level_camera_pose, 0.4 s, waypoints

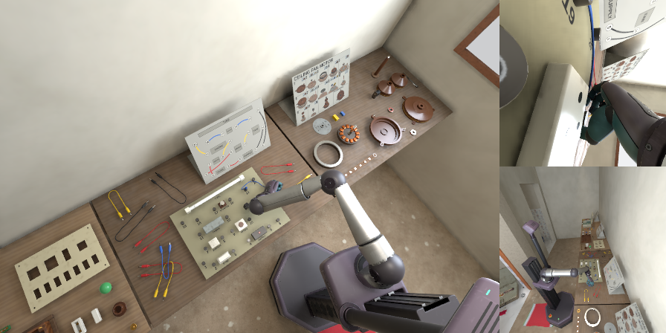R 277 1319 443, 74 67 5, -6 0 100, 11, tips 17 28 106, 17 66 108, 6 43 74, -10 41 66, -22 40 59. Base. Camera 1323, 8 91 40, 100 -9 0
R569830361574567505494500600011t500500500i500500500m500500500r500500500l500500500 B500500500

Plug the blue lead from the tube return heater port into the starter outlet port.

R569830361574567505494499600008t500504500i500495500m500501500l500499499
